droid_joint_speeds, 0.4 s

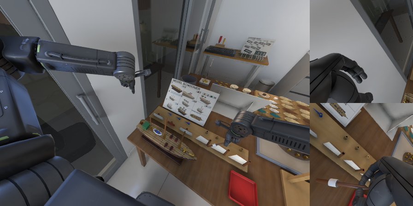R joints 97 46 -120 106 72 -71 83, 479 -226 992, -42 2 -91, 84 -37 -39, 0, tips 15 30 90, 16 46 91, 5 38 55, -8 35 48, -18 34 44. L joints 140 56 -135 125 71 -81 108, 490 287 1202, 8 -1 -100, -74 -67 -5, 26, tips 12 -21 104, 19 -59 106, 6 -59 105, -8 -34 55, -18 -33 50. Torso joints 841. Base. Camera 131 30 1516, 67 26 -69, 35 -94 0

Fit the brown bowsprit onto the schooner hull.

[-0.34, 0.28, 0.04, 0.02, 0.20, 0.36, 0.20, 1.00, 0.002, -0.002, 0.000, 0.001, 0.003, 0.001, 0.000, -0.003, 0.003, 0.000, 0.000, 0.000, 0.002, 0.000, 0.002, 0.00, 0.00, 0.00, 0.00, 0.00, 0.00, 0.00, 0.68, 0.000, 0.000, 0.000, 0.000, 0.000, 0.000, 0.000, 0.000, 0.000, 0.000, 0.000, 0.000, 0.000, 0.000, 0.000, 0.000, 0.000, 0.000, 0.000]
